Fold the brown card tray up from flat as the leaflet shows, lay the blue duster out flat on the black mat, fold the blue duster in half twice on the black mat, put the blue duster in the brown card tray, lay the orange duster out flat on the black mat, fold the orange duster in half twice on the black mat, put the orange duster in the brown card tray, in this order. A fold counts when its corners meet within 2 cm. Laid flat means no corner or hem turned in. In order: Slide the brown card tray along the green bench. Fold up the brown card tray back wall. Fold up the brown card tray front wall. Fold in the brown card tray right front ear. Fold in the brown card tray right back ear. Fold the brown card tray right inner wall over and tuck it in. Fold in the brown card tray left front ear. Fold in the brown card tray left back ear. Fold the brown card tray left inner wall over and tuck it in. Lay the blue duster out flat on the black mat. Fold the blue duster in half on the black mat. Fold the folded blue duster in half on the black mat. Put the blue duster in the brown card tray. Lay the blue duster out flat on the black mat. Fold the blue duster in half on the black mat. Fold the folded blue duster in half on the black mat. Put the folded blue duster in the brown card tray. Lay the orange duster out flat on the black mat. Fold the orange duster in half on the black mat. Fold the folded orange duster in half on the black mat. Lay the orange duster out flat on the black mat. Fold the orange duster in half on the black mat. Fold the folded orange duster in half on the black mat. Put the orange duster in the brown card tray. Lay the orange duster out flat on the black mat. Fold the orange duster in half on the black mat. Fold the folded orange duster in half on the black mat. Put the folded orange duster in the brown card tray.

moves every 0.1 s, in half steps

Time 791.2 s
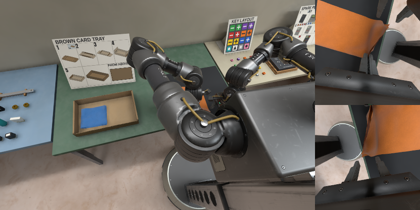C561 R596695349491600498476500597046e640604392 L564691350525596510524504403003e492601364

hold
R498500498500500498503 L503504496502500500500
R497502495500500498497 L503512494504500503500
R495502493503500496500 L506520491508500503500
R494504489503500496492 L506526489511500504500
R492504488503500496500 L506528487514500502500
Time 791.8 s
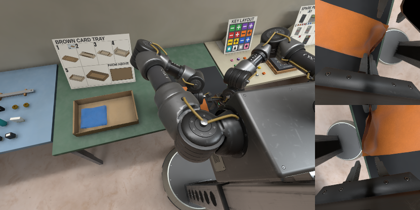C561 R595695348493600499476499597041e636605391 L565694348523596514524509403003e496605365

R492504488501500496500 L504526490516500503500
R493502491501500496500e471490493 L503520492512500502500
R497502493501500496500 L503510494508500501500
Re482486497 L500504498
hold
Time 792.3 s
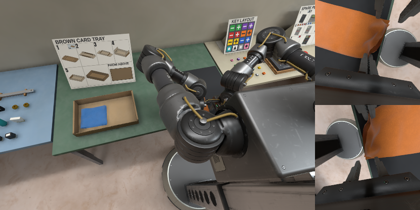C561 R593696346496600500476499597041e631603390 L565699347522595522523517404003e501611365

hold
L500500500
hold
R498506500
R498516498
R496526497
